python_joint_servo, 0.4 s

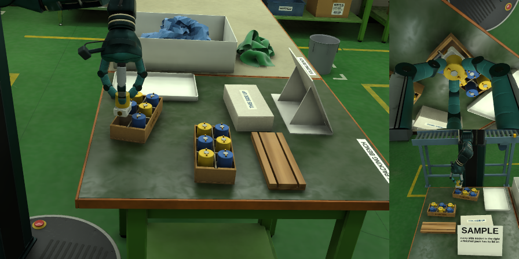R joints -13 -17 115 -40 -95 -96, 291 -22 109, 0 1 -100, -25 97 1, 28, tips 0 -23 151, 19 11 151, -20 11 151. Torso joints 842. Base. Camera 570 -986 586, -9 87 -49, 99 14 7
arm.servo_j([-0.227, -0.293, 2.001, -0.692, -1.660, -1.674])
arm.gripper.move(0.028)
arm.move_thumb(0.000, -0.023, 0.151)
arm.move_index(0.019, 0.011, 0.151)
arm.move_middle(-0.020, 0.011, 0.151)
torso.move(0.842)
base.move(0.000, 0.000, 0.000)

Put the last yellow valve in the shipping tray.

arm.servo_j([-0.227, -0.293, 1.948, -0.695, -1.623, -1.644])
arm.gripper.move(0.014)
arm.move_thumb(0.000, -0.014, 0.148)
arm.move_index(0.005, 0.004, 0.145)
arm.move_middle(-0.006, 0.004, 0.145)
